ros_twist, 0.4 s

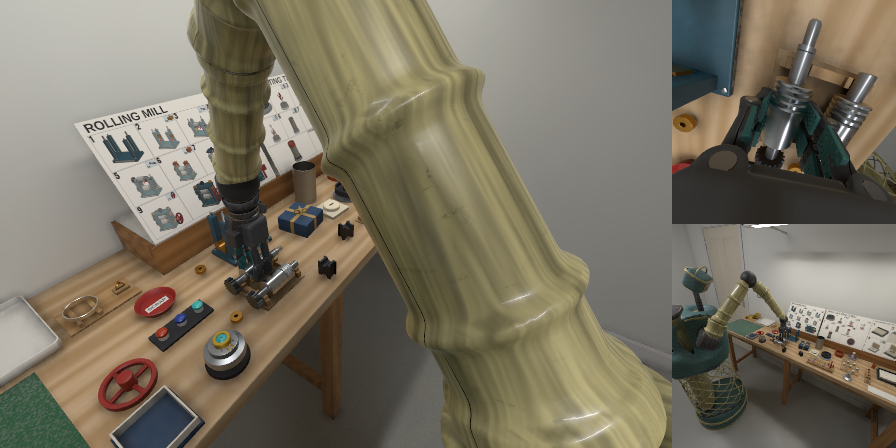R 725 -107 40, -1 0 -100, -86 -51 1, 41. Base. Head -26 35. Camera 131 -39 568, 73 -35 -58, -44 -90 0

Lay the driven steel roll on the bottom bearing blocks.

twist: {linear: {x: 0.001, y: -0.003, z: 0.135}, angular: {x: 0.00, y: 0.00, z: 0.00}}
gripper: {position: 0.028}
cmd_vel: {linear: {x: 0.000, y: 0.000}, angular: {z: 0.000}}
head: {pan: 0.00, tilt: 0.00}
